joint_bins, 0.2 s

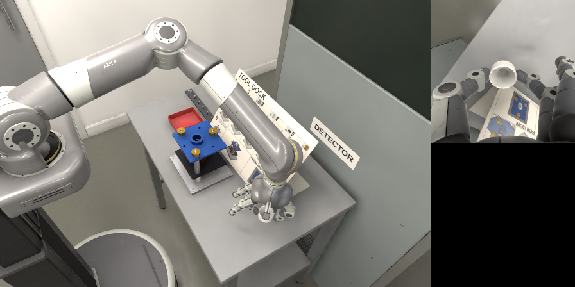R joints -11 80 -64 90 57 76 133, 578 -289 908, -1 1 -100, -66 75 1, 41, tips 0 -33 175, 30 98 175, 0 31 177, -30 108 170. Torso joints 914. Base. Camera 211 -651 1792, 31 58 -75, 88 -48 -1

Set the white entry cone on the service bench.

136 138 134 120 137 122 128 44 128 128 128 128 128 128 128 128 128 128 128 128 128 128 128 128
